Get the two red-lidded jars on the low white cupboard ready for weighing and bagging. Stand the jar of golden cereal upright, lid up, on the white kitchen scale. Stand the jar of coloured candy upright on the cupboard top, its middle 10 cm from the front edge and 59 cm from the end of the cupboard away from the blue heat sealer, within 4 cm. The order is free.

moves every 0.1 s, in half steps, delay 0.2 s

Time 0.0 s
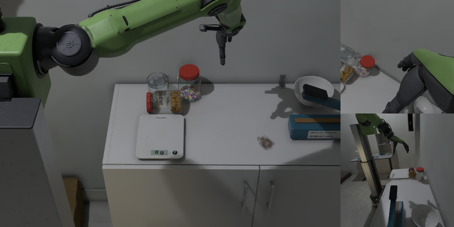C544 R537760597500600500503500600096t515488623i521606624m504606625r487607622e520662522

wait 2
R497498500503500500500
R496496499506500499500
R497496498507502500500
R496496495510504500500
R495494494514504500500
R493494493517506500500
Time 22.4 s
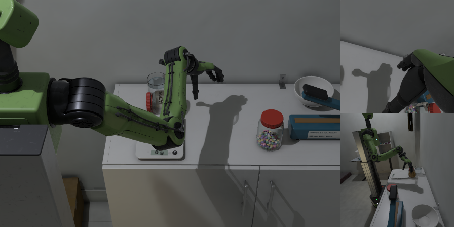C544 R526810609523597487565495576096t515488623i521604625m504606626r487607622e490781523

R443498526499468494500
R444498524497468493500
R447500524499470492500
R450506523500470493500
R456520518500472493500
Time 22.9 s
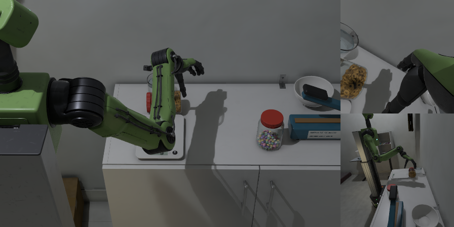C544 R510810616533594495535493593096t515488623i521604625m504606626r487607622e483786523

R462530512500474493500
R473538508499480494500
R479538505499484494500
R484534501501488496500
R488528499501492498500
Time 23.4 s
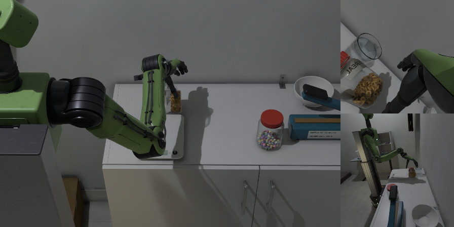C544 R499816620540592503511492599096t515488623i521604625m504606626r487607622e476790522

R493518500500496500500
R496510499500496500500
hold
R498502499500500500500
R500500500
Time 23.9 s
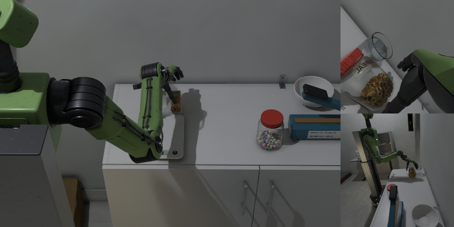C544 R497822620541591506503492600096t515488623i521604625m504606626r487607622e474792520

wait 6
R499502502
R499508502
R499510502
R499512502500500500500
R497512500
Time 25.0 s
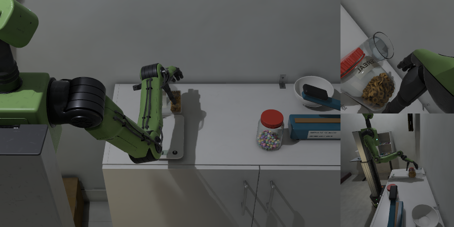C544 R497823621541591506503492600096t515488623i521604625m504606626r487607622e474792520

R496510499499500502500
R497510498
R497510500502500501500
R497512500
R497512500
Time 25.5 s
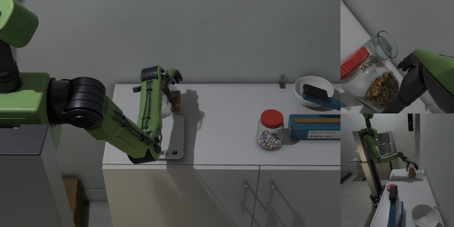C544 R496826621540591506503492600096t515488623i521604625m504606626r487607622e473792520

R497512500499500502500
R497512500
R497510500
R497510500502500501500
R496512499
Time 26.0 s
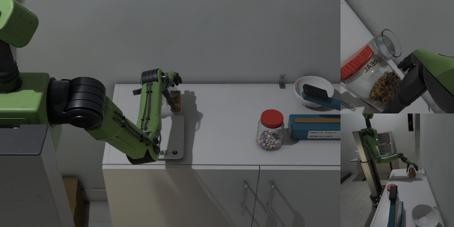C544 R496829621539592506503492600096t515488623i521604625m504606626r487607622e472793520

R496512499
R497510500499500502500
R497510500
R497510500
R497512500
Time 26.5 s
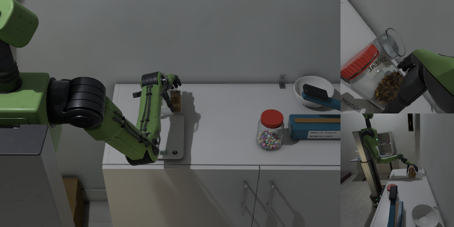C544 R495832621538592507503491600096t515488623i521604625m504606626r487607622e472793519

R497510500502500501500
R497510500
R497512498
R498510499499500502500
R497510500
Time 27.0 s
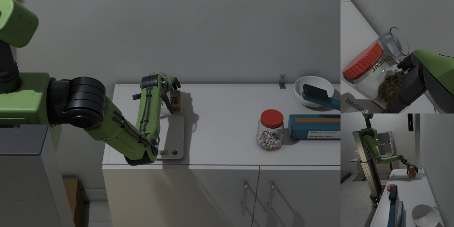C544 R494835621537593507503491600096t515488623i521604625m504606626r487607622e471794519

R497510500
hold
hold
hold
R500502500t500510501i501500500m500493500r500493500
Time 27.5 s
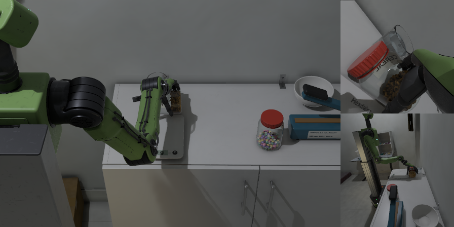C544 R494838621536593507503492600096t515488623i521604625m504606626r487607622e470794519

Rt500515501i501500500m500488500r500488500
Rt500514501i501500500r500488500
Rt500498500m500489500r500488500
Rt500504501i500498501m500501500r500499500
Rt499515502i499494502m501500500r501500500
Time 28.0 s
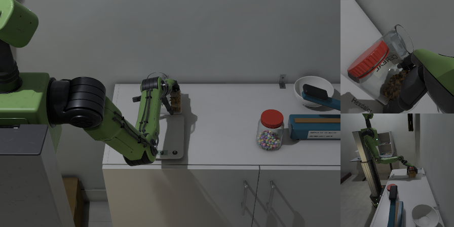C544 R494838621536593507503492600088t516498624i521604625m504596626r487597621e470794519

Rt499527501i499490503m501500500r501503500
Rt500526500i499488503m500495500r501497500
Rm500494500r500496501
hold
Rr500496501
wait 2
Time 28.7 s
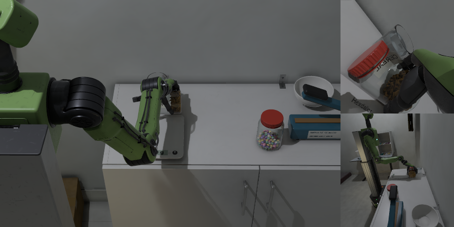C544 R494838621536593507503492600085t515499624i521602626m504596626r487597622e470794519

R500496500t502528499i500486503m500493500
R498494499t502536498i500481504m500491500r500495500
R500488497t502538497
R499484494m500490500
R500478493501500498500r500494501
R500474490
R498472486500500497500
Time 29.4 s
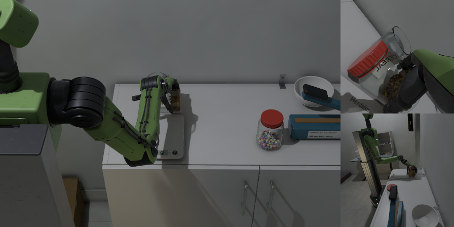C544 R493835620537593507503492600084t515499625i521601626m504595626r487596621e471794519

R496472485
R496472485
R496472485
R498478486498500499500
R497486490
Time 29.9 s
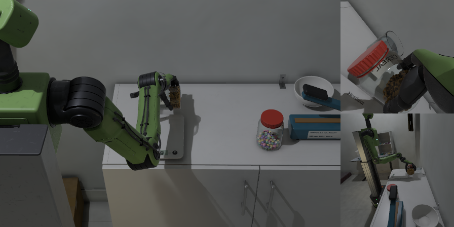C544 R493828616539592507503491600084t516499625i521601626m504595626r487596622e472794515

R498492496500500500500
R498496499
hold
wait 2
R500498497502502501500
R498498496505502503500
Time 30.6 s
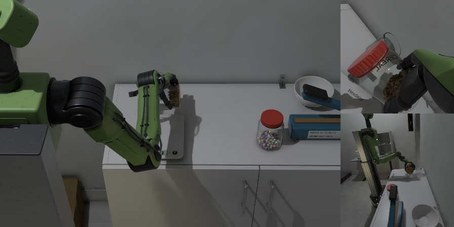C544 R493825614539592506503492600084t516499625i521601626m504595626r487596622e473794514

R499498494507504505500
R497496493508506506500
R496494492510506507500
R497494490511508508500
R496492488512510511500
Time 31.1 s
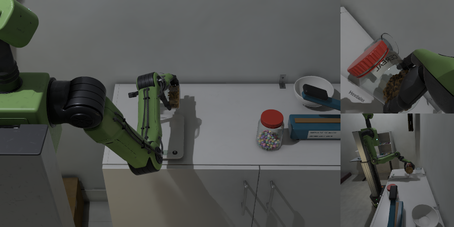C544 R492825613536593510507487599084t516499625i521601626m504595626r487596622e474795511

R496492485515510513500
R494492484517510514500i499481503r501495500
R494496484517512517500
R496496485517512517500
R496496485517510517500
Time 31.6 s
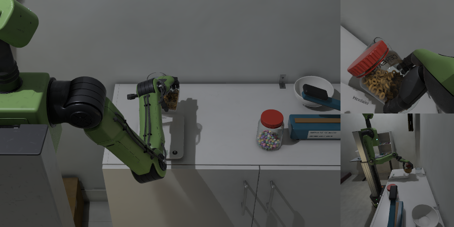C544 R491823610528594518517476596084t516499625i521601626m504595626r487596622e477795504

R495496482516510519500
R495498482516508519500
R495500482516508519500
R495500482515508520500
R495500482515508520500
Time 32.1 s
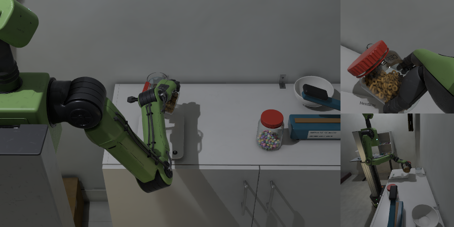C544 R490822606512594533532465588083t516500625i521599626m504595626r487596621e482794495

R495500482516506523500
R497502483514506522500
R497502483514506522500
R497502483513504524500
R497504483513504524500
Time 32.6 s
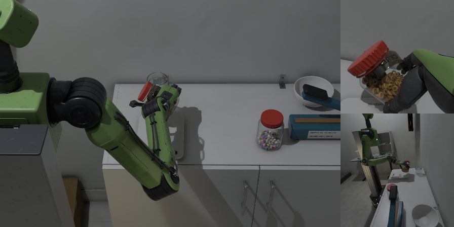C544 R488822602496590544545462581083t516500625i521599626m504595626r487596621e486791486

R498504482510504524500
R497504483510504524500
R496504485510502524500
R497506483510502524500
R497506481509502526500
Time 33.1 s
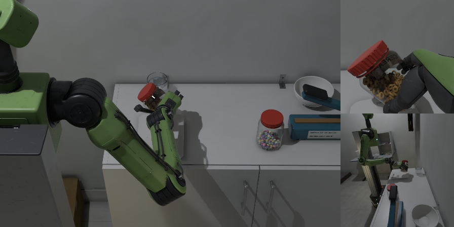C544 R487823598479581554557465575083t516500625i521599626m504595626r487596621e491787479

R497506481509502526500
R497506483507502525500
R498508486507502525500
R499508484506502526500
R497508483508502527500
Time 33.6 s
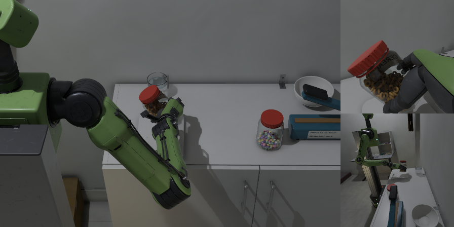C544 R486824594463571560564473572083t516500625i521599626m504595626r487596621e494784474

R497508483507500525500
R496508485507502525500
R496506485506502526500
R496506485503502527500
R498506486503504524500
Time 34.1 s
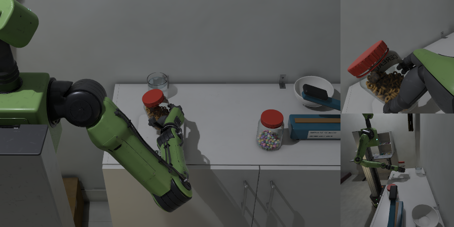C544 R485826589447555565571487569083t516500625i521599626m504595626r487596621e495782471

R496506488501504523500
R496510488502504521500
R497516490503504517500
R499520492505502511500
R499520494504502505500
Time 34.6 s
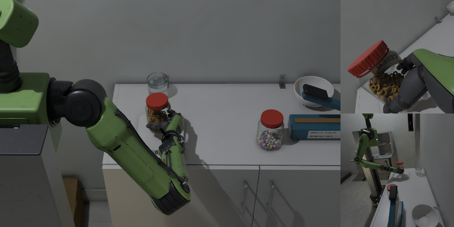C544 R484828586439541568575501567083t516500625i521599626m504595626r487596621e494782468

R500520497503502502500
R500514500
R500506500
hold
hold
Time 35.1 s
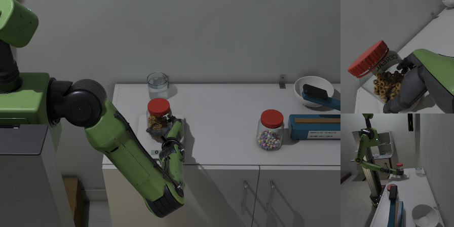C544 R484832585438537570576502566083t516500625i521599626m504595626r487596621e489786468

hold
R500500500
hold
hold
hold
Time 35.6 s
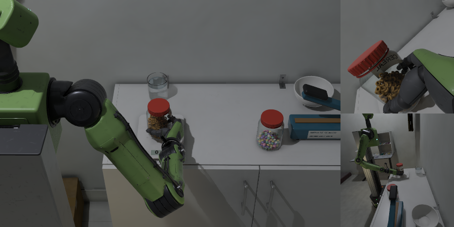C544 R484833585438537570576502566083t516500625i521599626m504595626r487596621e489786468

hold
hold
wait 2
R500502500
R500506500
R500508500
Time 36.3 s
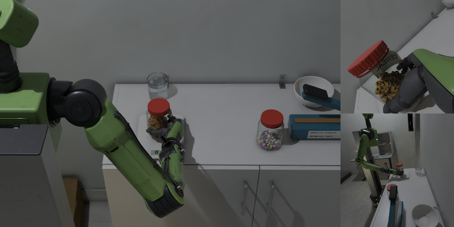C544 R484833585438537570576502566083t516500625i521599626m504595626r487596621e489786468

R500506500500500500500
R500506500
R499506502500502500500
R497504500
R498502499
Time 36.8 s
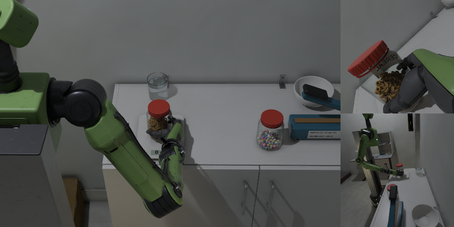C544 R484834585439536570576502565083t516500625i521599626m504595626r487596621e488787469

R500502500
R500502500
R500504500
hold
R500500500
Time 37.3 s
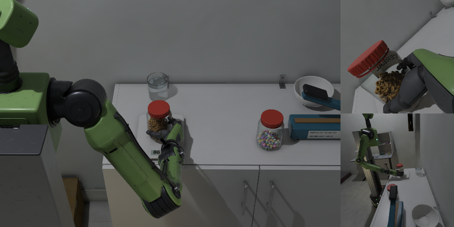C544 R484835585439536571576502565083t516500625i521599626m504595626r487596621e487787469

hold
hold
hold
hold
hold
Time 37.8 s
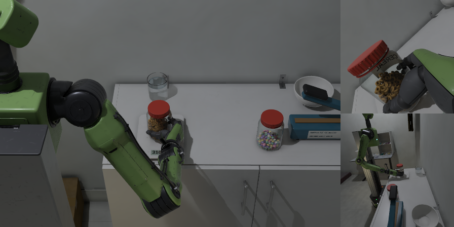C544 R484835585439536571576502565083t516500625i521599626m504595626r488596621e487787469

Rt500526500i499488503m500493500r500496500
Rt500506501i500497501m500498500r500499500
Rt500499500i500501500m500501500r500501500
Rt500498500i500501500m500503500r500503500
Rt500498500i500501499m500504500r500504500
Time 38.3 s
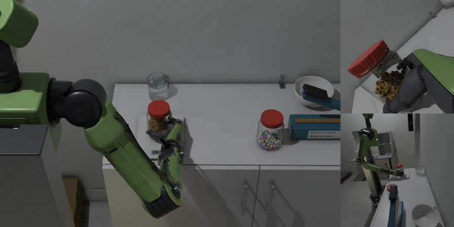C544 R484835585439536571576502565085t516499625i521601626m504596626r487597621e487787469

Rt500496500m500507500r500507500
Rt500492499i500503499m500508500r500508500
Rt500492498i499505499
Ri499506498
Rt500499499i500503499
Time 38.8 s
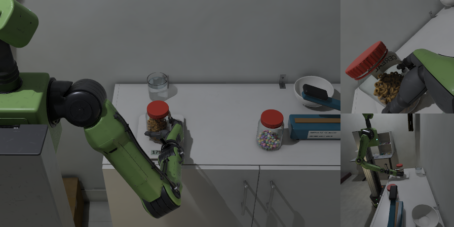C544 R484835585439536571576502564096t515490624i521601626m504603626r487604621e487787469

Rt499501501i500501500
hold
hold
hold
R502498497
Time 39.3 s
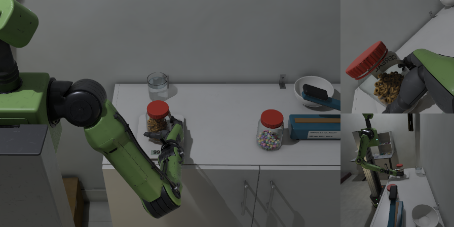C544 R484835585439536571576502564096t515487623i521606624m504606626r487607621e487787469

R506496492500498500500
R512494486500496500500
R518490481500492500500
R524484476500490500500
R531480473500488500500
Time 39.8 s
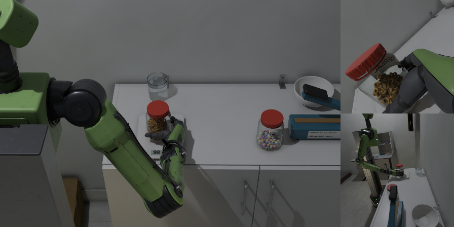C544 R485834583438536570575502566096t515487623i521606624m504606626r487607621e489786468

R536478474500486500500
R537478475500484500500
R538474478500484500500
R537472482500484500500
R539470486500484500500
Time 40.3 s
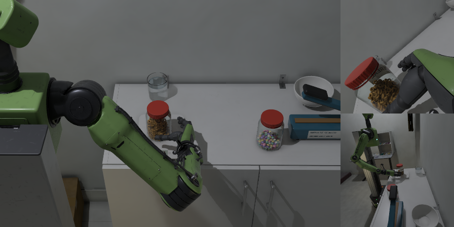C544 R493829576430537562567502574096t515487623i521606624m504606626r487607621e501775467

R537466489500484500500
R536462494500484500500
R534460497500484500500
R529460501500484500500
R524458504502486501500
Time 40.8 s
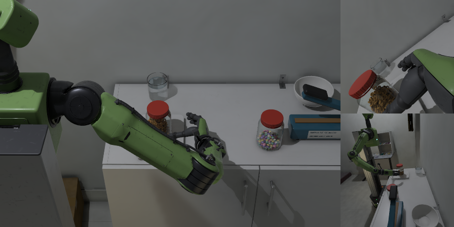C544 R503821573422537550555502584096t515487623i521606624m504606626r487607621e513762470

R518462505502488501500
R514470505500490500500
R508480503500494500500
R503488502500496500500
R502492501
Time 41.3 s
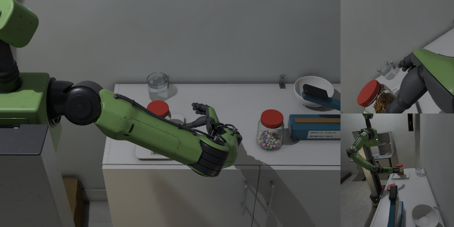C544 R509811573416536541545502589096t515487623i521606624m504606626r487607621e519752476

R500498500
hold
hold
hold
hold
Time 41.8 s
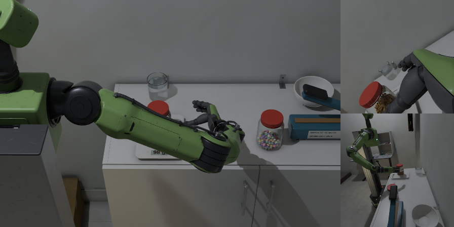C544 R509809573415537539542502591096t515487623i521606624m504606626r487607621e520751477

hold
hold
hold
hold
hold
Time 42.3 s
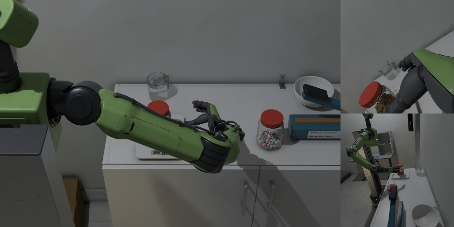C544 R509809573415537539542502591096t515487623i521606624m504606626r487607621e520751477

hold
hold
hold
hold
hold
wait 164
done
